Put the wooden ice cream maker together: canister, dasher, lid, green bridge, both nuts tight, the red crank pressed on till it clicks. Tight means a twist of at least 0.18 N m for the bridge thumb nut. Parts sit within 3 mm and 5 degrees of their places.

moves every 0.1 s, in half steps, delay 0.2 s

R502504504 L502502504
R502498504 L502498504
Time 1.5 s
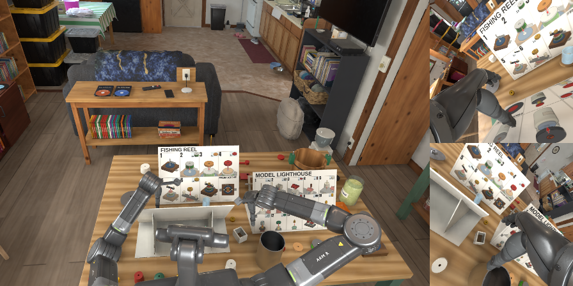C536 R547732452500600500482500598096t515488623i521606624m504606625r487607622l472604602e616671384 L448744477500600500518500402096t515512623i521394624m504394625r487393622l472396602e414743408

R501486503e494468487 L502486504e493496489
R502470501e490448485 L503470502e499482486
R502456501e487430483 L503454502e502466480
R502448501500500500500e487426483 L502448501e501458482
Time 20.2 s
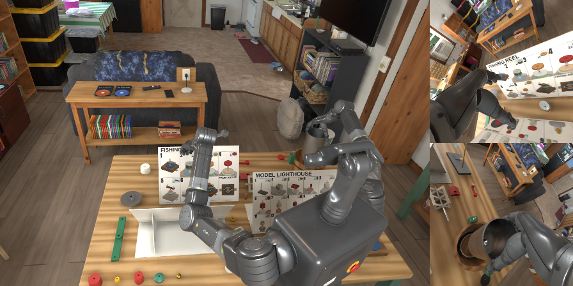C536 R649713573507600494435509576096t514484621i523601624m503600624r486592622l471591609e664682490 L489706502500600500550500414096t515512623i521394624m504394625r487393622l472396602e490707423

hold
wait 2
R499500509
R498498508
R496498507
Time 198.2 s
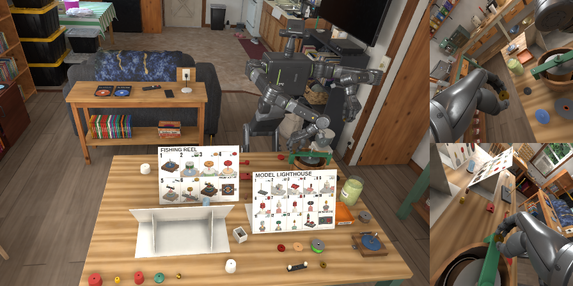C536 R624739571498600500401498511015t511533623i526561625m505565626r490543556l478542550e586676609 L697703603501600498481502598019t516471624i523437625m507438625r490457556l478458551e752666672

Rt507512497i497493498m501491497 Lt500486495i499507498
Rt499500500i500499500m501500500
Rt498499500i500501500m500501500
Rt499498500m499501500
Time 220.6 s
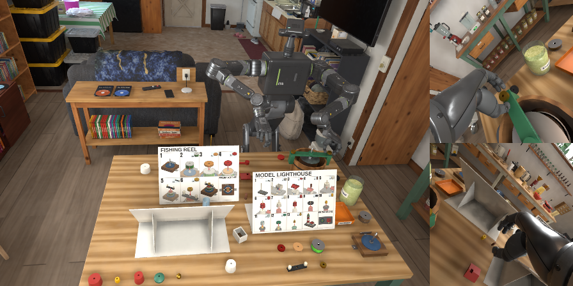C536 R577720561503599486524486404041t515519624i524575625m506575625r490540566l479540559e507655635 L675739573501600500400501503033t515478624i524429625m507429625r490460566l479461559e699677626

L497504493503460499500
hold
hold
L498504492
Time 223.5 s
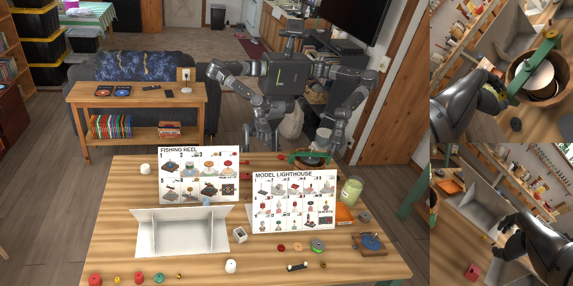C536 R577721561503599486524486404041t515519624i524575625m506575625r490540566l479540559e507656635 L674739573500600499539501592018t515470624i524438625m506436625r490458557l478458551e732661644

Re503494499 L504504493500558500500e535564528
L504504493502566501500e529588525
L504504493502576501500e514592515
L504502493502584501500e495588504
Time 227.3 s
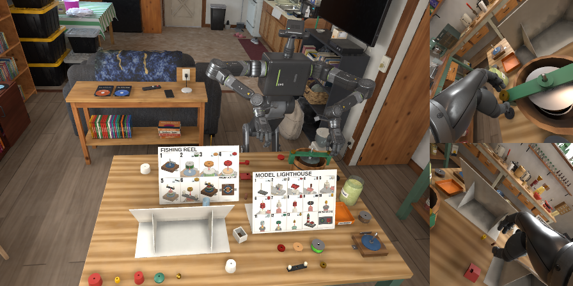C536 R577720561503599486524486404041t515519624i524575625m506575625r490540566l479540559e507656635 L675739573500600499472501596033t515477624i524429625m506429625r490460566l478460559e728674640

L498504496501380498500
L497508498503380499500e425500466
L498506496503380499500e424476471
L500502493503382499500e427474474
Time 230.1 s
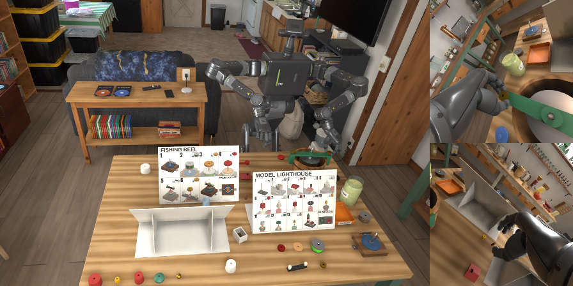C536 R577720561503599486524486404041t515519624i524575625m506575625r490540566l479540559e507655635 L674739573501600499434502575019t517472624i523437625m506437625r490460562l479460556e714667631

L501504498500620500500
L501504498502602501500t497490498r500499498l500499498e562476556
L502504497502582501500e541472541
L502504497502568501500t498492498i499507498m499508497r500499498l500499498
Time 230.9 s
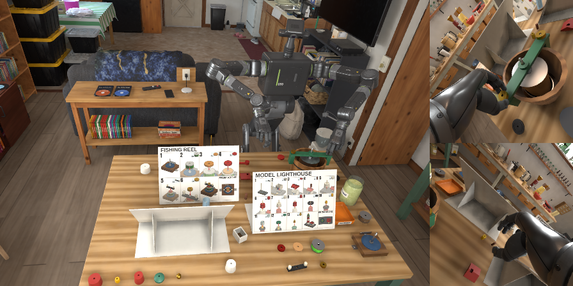C536 R577721561503599486524486404041t515519624i524575625m506575625r490540566l479540559e507656635 L674739573500600499552501585019t515470624i524436625m506436626r490459557l478459551e732660644

L502504492502568501500e526592523
L501502494502578501500e509596512
L503502495502588501500e488582497
L503504495502600501500
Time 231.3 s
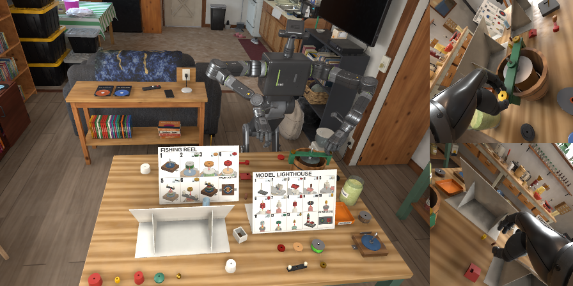C536 R577721561503599486524486404041t515519624i524575625m506575625r490540566l479540559e507656635 L674739573499600499582501557019t515471624i523437625m506436625r490458556l478459551e734672645

L501504494500610500500
L501504491500614500500
L501504491500606500500
L499502490503580499500
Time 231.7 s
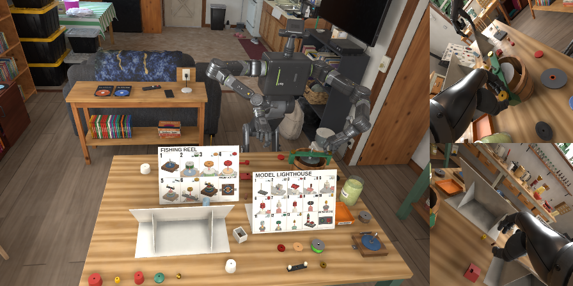C536 R577721561503599486524486404041t515519624i524575625m506575625r490540566l479540559e507655635 L675739573499600499600501494019t515471624i523437625m506436625r490458556l478459551e724684639

L500502488501552498500e455482478
L500502488501526498500t499492498i500504499m500506498r500499500
Lt499490497
hold
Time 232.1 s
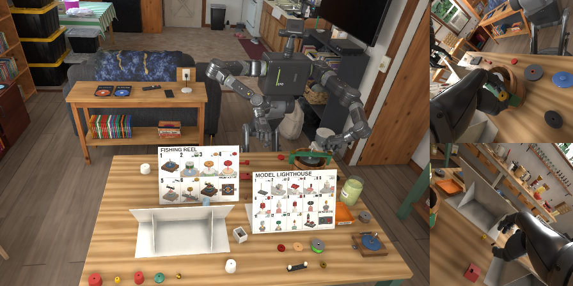C536 R577721561503599486524486404041t515519624i524575625m506575625r490540566l479540559e507655635 L675739573498600500586502448019t515471624i523437625m506436625r490458556l478459551e705683628

Lm500507497
Lt499492498m500506498
Lt500496499i500502499m500503499
L499504490500498500500t500501500i500499500m499500500
L500504493500484500500t500501500m500499500
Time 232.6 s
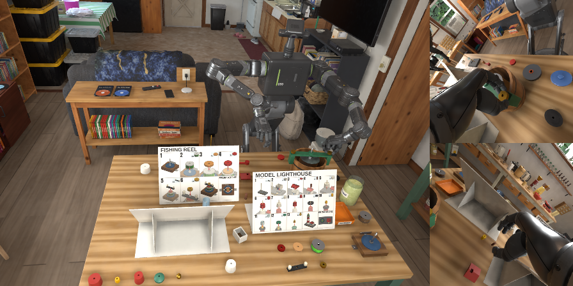C536 R577720561503599486524486404041t515519624i524575625m506575625r490540566l479540559e507655635 L675739573498600500585502447019t515471624i524437625m506436626r490457556l478459551e702682627

L499504495500464500500t500502500i500498500m500498500
L500504496501436498500t500502500i500498500m500498500
L500504496500412500500t500504500i500496500m500496500e638498574
L499502497500394500500i500495500m500495499r500501502l500501501
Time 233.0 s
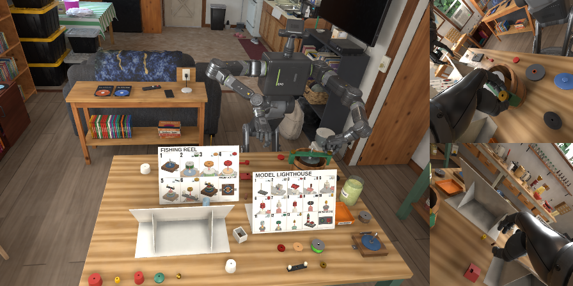C536 R577720561503599486524486404041t515519624i524575625m506575625r490540566l479540559e507655635 L675739573499600500592501460023t515473624i524435625m506434626r490457556l478459551e707683629

L498502499499386502500r500502506l501502505
L495500497499392502500r500501504l500501504e601466577
L495502497498404503500t500501500r500501503l500501503
L496502495499416502500r500500502l500500502e554442547
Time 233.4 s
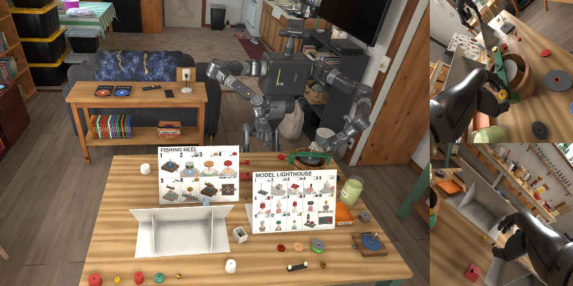C536 R577720561503599486524486404041t515519624i524575625m506575625r490540566l479540559e507656635 L675739573500600499596500527032t515476624i524430625m506429625r490459560l478460554e727682640

L497504498499424502500
L498502496499428502500r500500502l501500502
L497504498501430503500r500500502e524486526
L498502496502428501500r500500502l500500502
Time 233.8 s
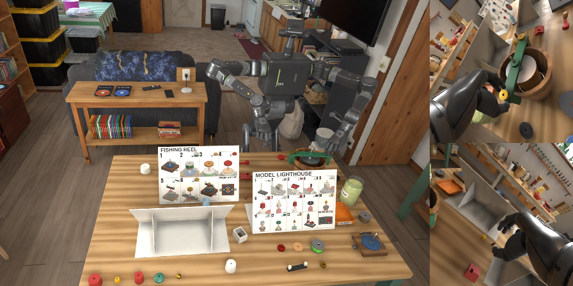C536 R577720561503599486524486404041t515519624i524575625m506575625r490540566l479540559e507656635 L675739573500600498568501573033t515477624i524430625m506429625r490459563l478460557e735672646

L499504495500424500500r500500502l500500502
L498502492498418499500
L497502493500406500500
L497502493500392500500
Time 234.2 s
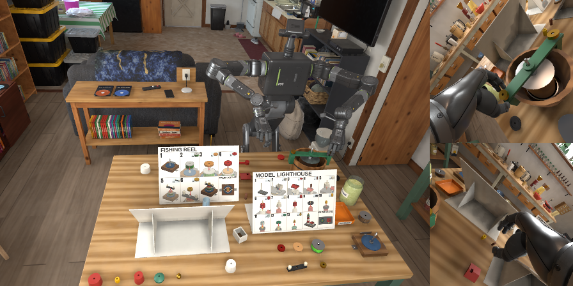C536 R577720561503599486524486404041t515519624i524575625m506575625r490540566l479540559e507655635 L675739573500600499527501596033t515477624i524430625m506429625r490459565l478461559e735671646

L497502493500382500500e456514464
L497502493499380497500
L500502493501380498500e430508453
L499506495501380498500
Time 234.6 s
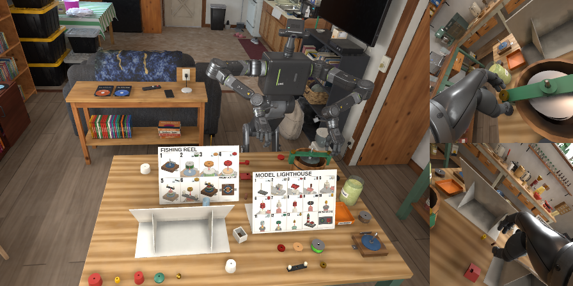C536 R577720561503599486524486404041t515519624i524575625m506575625r490540566l479540559e507655635 L675739573500600499459501591033t515477624i524430625m506429625r490459565l478461560e727675639

L499504495501382498500e428514464
L497502498504382498500m500501500e425492469
L498502496503380499500e423476470
L497502493503384499500e428484475
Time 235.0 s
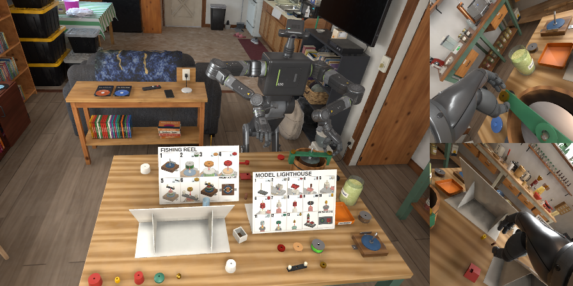C536 R577720561503599486524486404041t515519624i524575625m506575625r490540566l479540559e507656635 L675739572501600498407501536033t515477624i524430625m506429625r490459565l478461560e710678630

L497506493503400499500e447492487
L495502492503422499500
L498500492500454500500
L498506492500480500500
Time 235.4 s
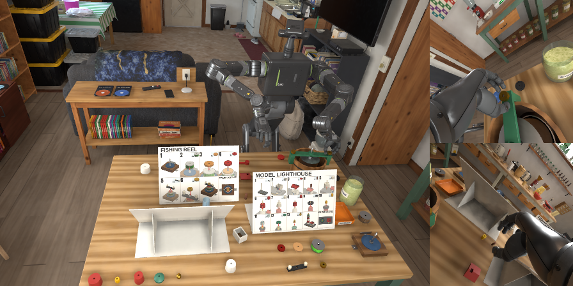C536 R577721561503599486524486404041t515519624i524575625m506575625r490540566l479540559e507656635 L675739573501600501406501466032t515477624i524430625m506430625r490459565l478461560e692676624

hold
hold
hold
Lt500496500i500504500m500504500
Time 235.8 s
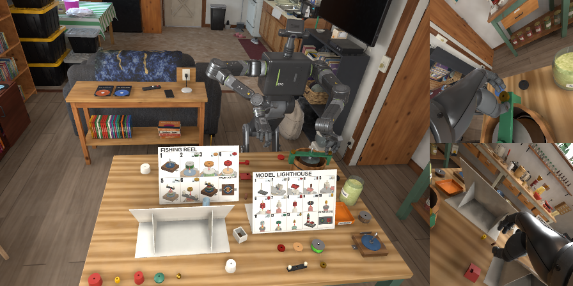C536 R577720561503599486524486404041t515519624i524575625m506575625r490540566l479540559e507655635 L675739573501600501412501453032t515477624i524430625m506430625r490459565l478461560e686677623

L496504491500502500500
L496504491500504500500t500496500m500504500
L498502492t500496500i500504500m500504500
Lm500504500
L498502492501504498500t500499500i500504500m500504500
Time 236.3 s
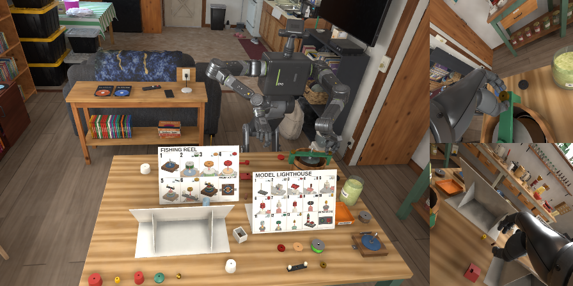C536 R577720561503599486524486404041t515519624i524575625m506575625r490540566l479540559e507655635 L674739572501600501411501454025t515473624i524433625m506433625r490459565l478461560e686677623

L497504493501518498500t500501500i500504500m500499500
L497504493501536498500i499504500
L499504495500568500500t500498500i499500500m500501500e585470514
L498504496502598501500t500492498i499501499m500504499r500500499l501500499
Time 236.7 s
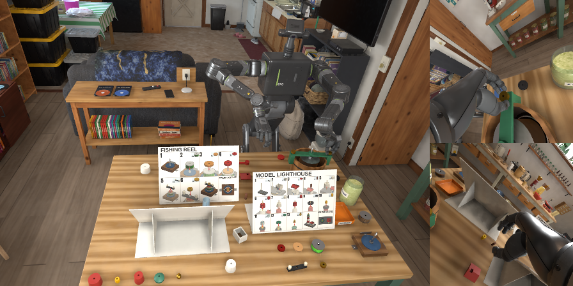C536 R577720561503599486524486404041t515519624i524575625m506575625r490540566l479540559e507655635 L675739572502600501409502458021t515473624i524437625m506436625r490459565l478461560e687677623

L497502498502618501500r500500497l501500497e617452531
L498502499502622501500t499492498i500503499m500504499
L499502497500624500500t498492498i499505499r500500497l501500497e622454550
L499502497500626500500t498491498r500500497l501500498
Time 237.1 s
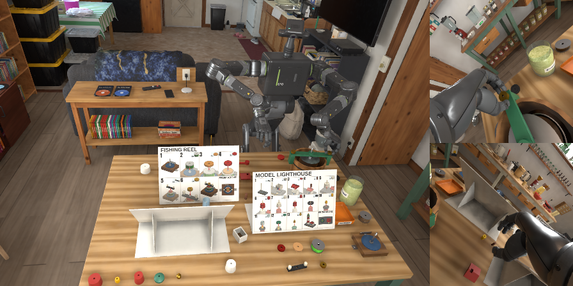C536 R577721561503599486524486404041t515519624i524575625m506575625r490540566l479540559e507655635 L674739572502600500401502513020t516472624i524437625m506436625r490459564l479461558e700671626

L499502497500626500500t498489497m500504498l500500498e620468568
L501504498500624500500i500505498m500505498r500500497l500500498
L501502498500622500500l500500498e607478579
L501502498500620500500r500499497l500499498
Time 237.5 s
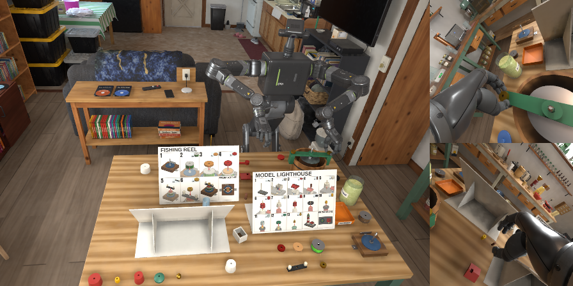C536 R577720561503599486524486404041t515519624i524575625m506575625r490540566l479540559e507655635 L674739572501600499442502582020t516472624i523437625m506437625r490459561l479461555e718665633

L502502497500602500500e562474556
L502502497500582500500
L502502497502570501500t498491498i498506499r500499499l500499499
L501502494502564501500
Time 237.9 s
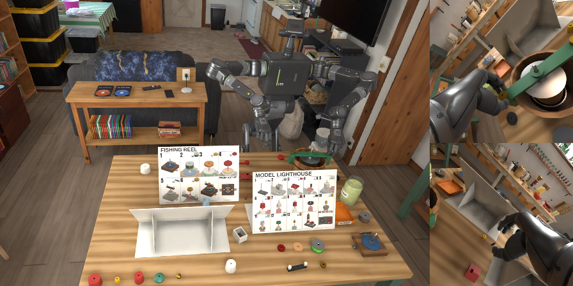C536 R577720561503599486524486404041t515519624i524575625m506575625r490540566l479540559e507655635 L674739573501600499515501599019t516470624i524436625m506436625r490459558l479460553e731662643

L502502492500560500500
L502502492500558500500m500507497r499499499l500499499e536546529
L502502492500560500500e536580529
L502502492502568501500e526596523
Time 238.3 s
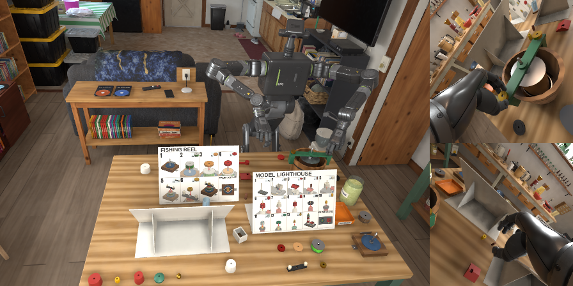C536 R577720561503599486524486404041t515519624i524575625m506575625r490540566l479540559e507655635 L674739573500600499556501583019t515471624i523437625m506436626r490458557l478459552e732660644

L502502492502576501500e509592512
L502502492500588500500e488586500
L502504492500602500500
L502502492502614501500
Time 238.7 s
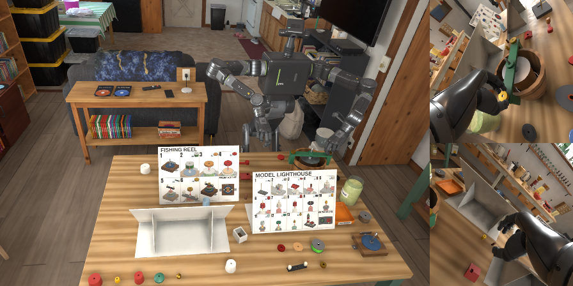C536 R577720561503599486524486404041t515519624i524575625m506575625r490540566l479540559e507655635 L674739573500600499586501552019t515471624i523437625m506436625r489457556l478458551e733676645

L501504491502618501500
L499504490502606501500
L499502490500578500500
L498502487501548498500e459482482
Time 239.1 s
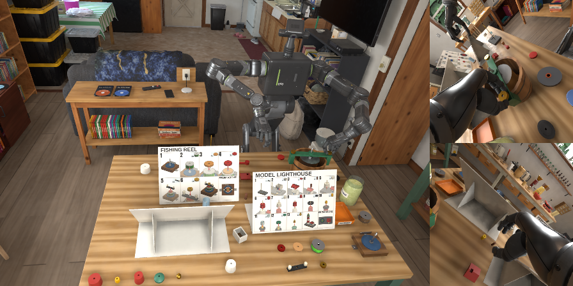C536 R577720561503599486524486404041t515519624i524575625m506575625r490540566l479540559e507655635 L675739573498600500599502484019t515471624i523437625m506436625r489457556l478458551e718685635

L498502487501524498500
hold
hold
hold
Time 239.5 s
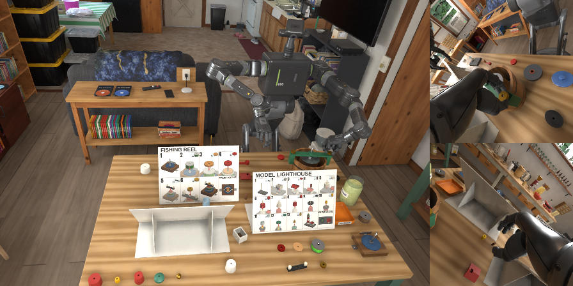C536 R577720561503599486524486404041t515519624i524575625m506575625r490540566l479540559e507655635 L675739573498600500585502447019t515471624i523437625m506436625r489457556l478458551e703683627

Lt499494499i500503499m500504499
L499504490499494497500t500499500i500501500m500501500
L498502492501478498500t500501500i500499500m500499500
L500504493500458500500t500501500i500498500m500498500
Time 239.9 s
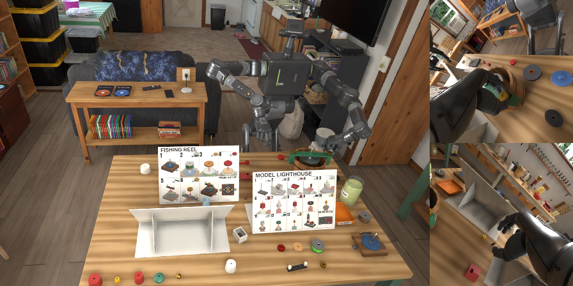C536 R577720561503599486524486404041t515519624i524575625m506575625r490540566l479540559e507655635 L675739573498600500585502447020t515471624i524437625m506436625r489457556l478458551e702683627

L499504495500430500500t500502500i500498500m500498500
L500504496500406500500t500502500i500497500m500497500e642500579
L499502497500390500500t500504500i500494500m500496500r500501502l500501502
L498502499499386502500m500496500r501503504l500501503
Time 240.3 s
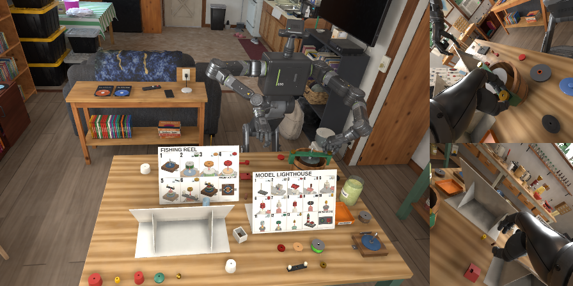C536 R577721561503599486524486404041t515519624i524575625m506575625r490540566l479540559e507655635 L675739572499600500597501477024t515474625i524434626m506434625r489457556l478458551e713684632

L497500498499396502500r500502506l501502505e596466577
L496502495499408502500r500501504l501501503
L496502495499418502500l501502503e552450545
L497506498499424502500r500500502l501501503
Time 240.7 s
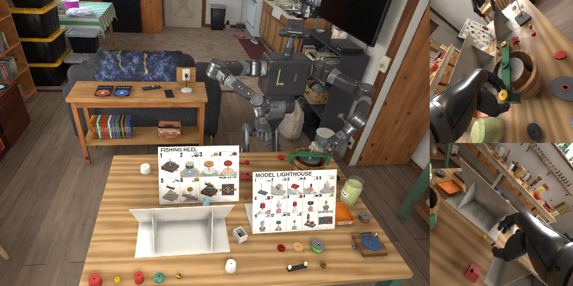C536 R577720561503599486524486404041t515519624i524575625m506575625r490540566l479540559e507655635 L675739573500600499589501546032t515477625i524429626m506429625r490460561l478460555e731681644

L498502496499426502500r500500502e531478530
L498504496502426501500r500500502
L498502496500422500500i500501500r500500502l500500502
L499502495500418500500r500500502l500500501
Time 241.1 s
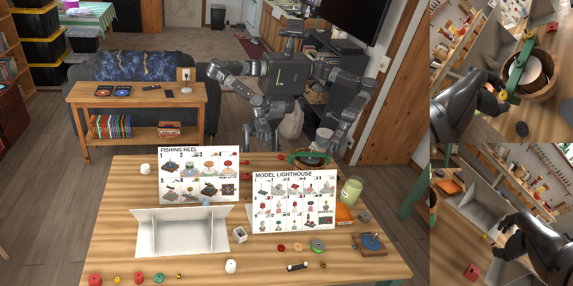C536 R577720561503599486524486404041t515519624i524575625m506575625r490540566l479540559e507655635 L675739573500600499556501583033t515477625i524429626m506429625r490460564l479461558e736674647

L497502493498408499500
L498502492500396500500
L497502493498386499500e463516468
L497502493500382500500
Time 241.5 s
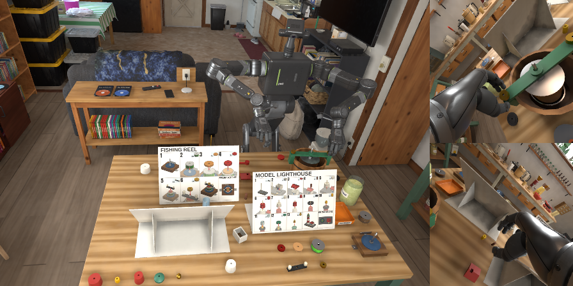C536 R577720561503599486524486404041t515519624i524575625m506575625r490540566l479540559e507655635 L675739573500600499504501600032t515477625i524430626m506429625r490460566l479461559e734675645

L497504493501380498500e435510453
L499504495501380498500
L499502495502380497500e425516462
L498504496503382499500e424494463
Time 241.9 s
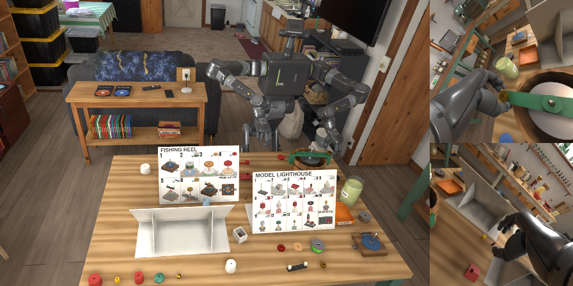C536 R577721561503599486524486404041t515519624i524575625m506575625r490540566l479540559e507655635 L674739572500600499434501575032t515477625i524430626m506429625r490460566l479461559e721679636

L498506496503382499500e421464464
L499504495501380498500e424462471
L497500493501390498500e434476478
L498502492501410498500
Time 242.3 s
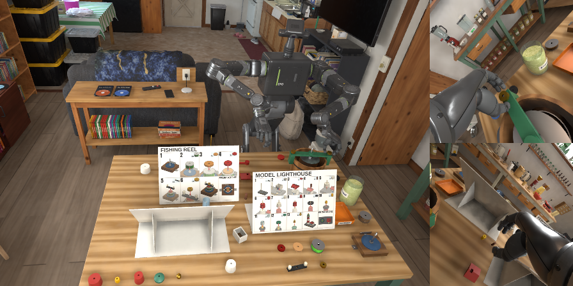C536 R577721561503599486524486404041t515519624i524575625m506575625r490540566l479540559e507655635 L675739573501600500400501507032t515477625i524430626m506429625r490460566l479461559e703679627

L498504492502438501500e480500495
L498506492502470501500
hold
L497504493501500498500
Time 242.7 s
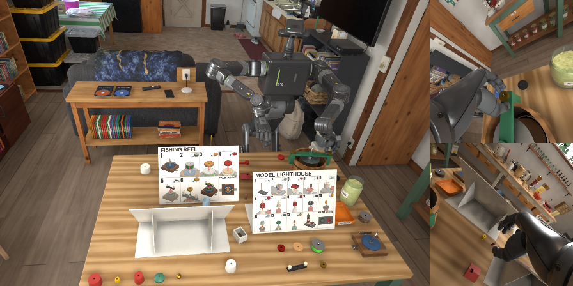C536 R577720561503599486524486404041t515519624i524575625m506575625r490540566l479540559e507655635 L674739572501600501411501454032t515477625i524430626m506429625r490460566l479461559e687677623

hold
hold
Lt500496500i500504500m500503500
L498504492500502500500t500494500i500506500m500505500
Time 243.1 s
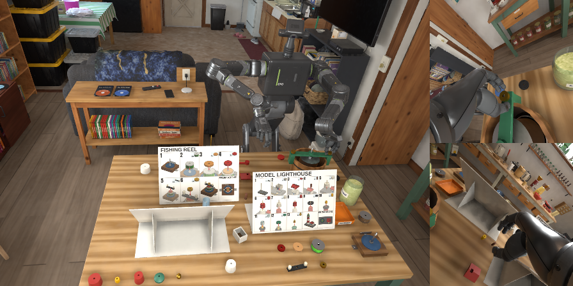C536 R577720561503599486524486404041t515519624i524575625m506575625r490540566l479540559e507655635 L674739573501600501412502453032t515477625i524430626m506429625r490460566l479461559e686677623

Lt500494500i500506500m500505500
L500504493500504500500t500495500i500506500m500506500
Lt500500499i500506500m500505500
L499504495500506500500i500501500m500506500
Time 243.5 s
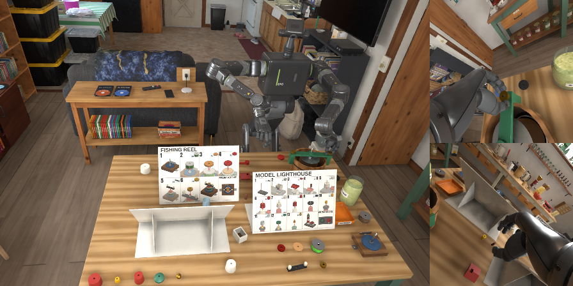C536 R577720561503599486524486404041t515519624i524575625m506575625r490540566l479540559e507655635 L674739573501600501411502454022t515472625i524436626m506434626r490460566l479461559e686677623

L497504493500516500500t500494499i500502499m500501499
L497504493500536500500t501488498i499504498m500502498r500500498l500500498
L497504493500568500500t500486497i499506498m500503498r500500497l501500497
L498504496500598500500t500488497m500504498r500500497e605458524
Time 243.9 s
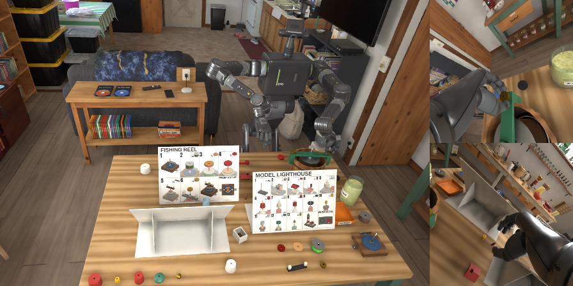C536 R577720561503599486524486404041t515519624i524575625m506575625r490540566l479540559e507655635 L675739573501600500408501461020t516473625i524437626m506437626r490460566l479461559e688677623

L499502497502616501500r500500497l501499497
L498504499503622499500t501488497i499506498m500505498r500500497
L499504497501624498500l500500498e620462549
Re499500502 L499502497500624500500r500499497l500500498
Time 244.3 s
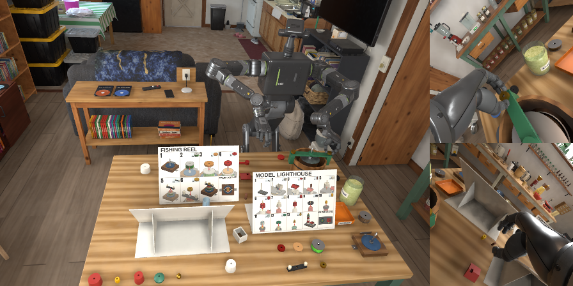C536 R577720561503599486524486404041t515519624i524575625m506575625r490540566l479540559e507655635 L674739573501600500403501523019t516471625i524438625m506437625r490460562l479460556e700671626

L499502497500626500500t499487496l500500498e617468566
L498504499500626500500
L498502499500626500500r500499498l500499498e603480577
L499504497500622500500
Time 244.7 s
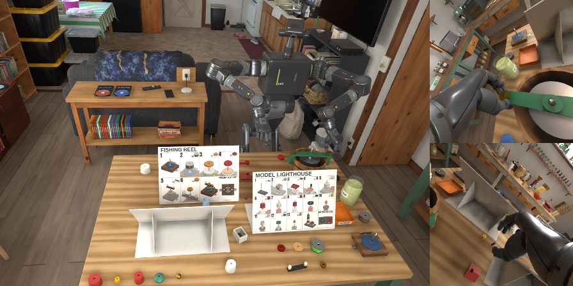C536 R577721561503599486524486404041t515519624i524575625m506575625r490540566l479540559e507656635 L674739573501600499451502587018t516471624i524437625m506437625r490459559l479460553e718666634

L499502497500604500500t499490498i499508498m500507498r500499498e562476556
L499504497502584501500
L499504497502568501500r499499499l500499499e528472531
L499504497502562501500
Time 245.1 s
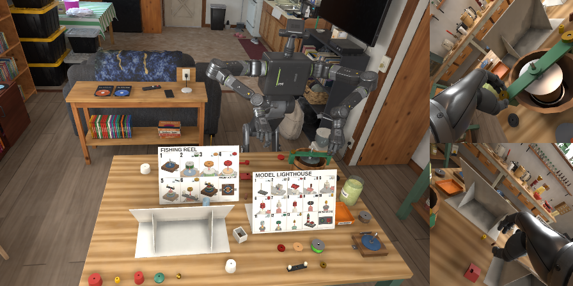C536 R577720561503599486524486404041t515519624i524575625m506575625r490540566l479540559e507656635 L675739573501600498523501597018t515469624i525436626m507435626r490458557l478459551e731663643

L500504496500560500500
L500504496500558500500e534548525
L500504496502560501500t502490497i498507498m499508497e536580529
L500504496502570501500e528598524
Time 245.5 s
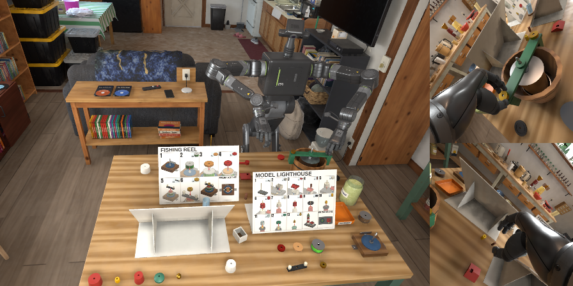C536 R577721561503599486524486404041t515519624i524575625m506575625r490540566l479540559e506656635 L674739573500600498560501580018t514470624i525437626m507435626r489458556l478458551e732660645

L500502496502578501500e509596512
L500504496502590501500
L500504496502602501500
L499504495502612501500
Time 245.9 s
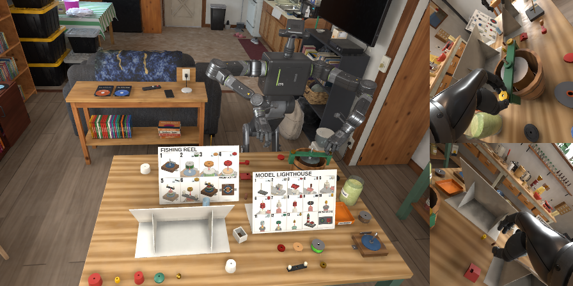C536 R577721561503599486524486404041t515519624i524575625m506575625r490540566l479540559e507656635 L675739573499600499590501545018t515470624i524437626m506436626r489458556l478458551e733676645

L499504495500614500500
L500504493500604500500
L500502493500578500500
L499502490501550498500
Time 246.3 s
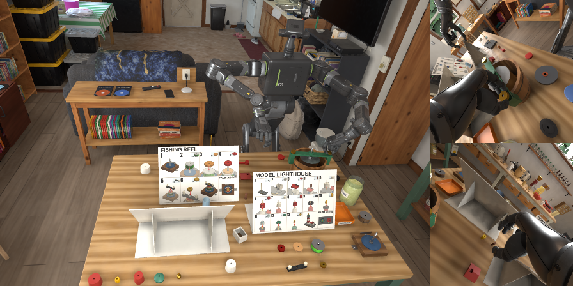C536 R577720561503599486524486404041t515519624i524575625m506575625r490540566l479540559e506656635 L675739573498600499597502475018t515471624i524438625m506437625r489458556l478458551e718684635

L501502491501524498500
hold
hold
Lt501489497i499505498m500504498
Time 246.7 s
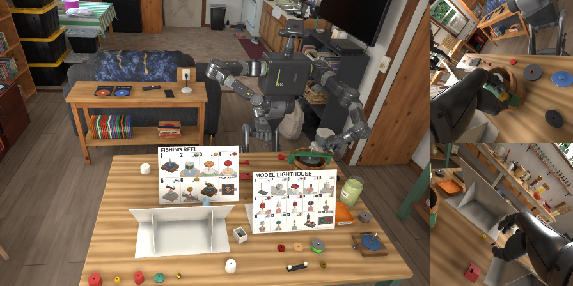C536 R577721561503599486524486404041t515519624i524575625m506575625r490540566l479540559e507656635 L675739573498600500585502447018t515471624i524438625m506437625r489458556l478458551e703683627

L500504493501494498500t500496499i500502499m500502499
L499504495501478498500t500501500i500499500m500499500
L499502495500454500500t500501500i500499500e603500546
L500502496500424500500t501501500i500498500m500498500
L500504496500400500500t501502500i500497500m500498500
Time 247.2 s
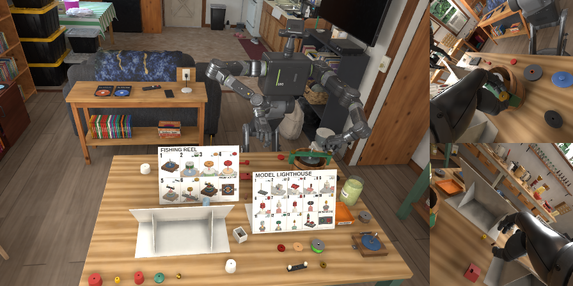C536 R577720561503599486524486404041t515519624i524575625m506575625r490540566l479540559e507656635 L675739573499600501587501452020t515472625i524438625m506436625r489458556l478458551e705683628

L499504497500384500500t500504500i500495500m500496500e637492590
L498502496499382502500t500504500i500492500m500495500r500502503l500501501e619472589
L498502496498396503500i500494500r500502506l501502505
L495502497498412503500t500501500i500498500l501501504e566454557
